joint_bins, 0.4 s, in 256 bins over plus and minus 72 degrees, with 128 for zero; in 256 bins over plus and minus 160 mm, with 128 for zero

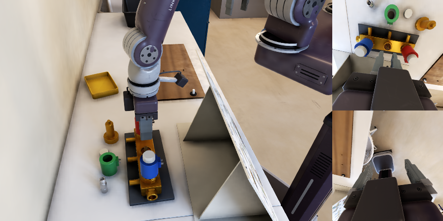R joints -6 26 19 99 0 37 6, 453 -146 217, 0 0 -100, 0 -100 0, 94. L joints 76 32 30 95 1 23 -16, 157 559 127, 0 0 -100, 87 -50 0, 24. Torso joints 783. Base. Camera -235 828 571, 59 -51 -63, -64 -77 2

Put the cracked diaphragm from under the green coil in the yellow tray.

128 128 128 128 128 128 128 255 128 141 131 120 128 120 128 66 128 128 128 128
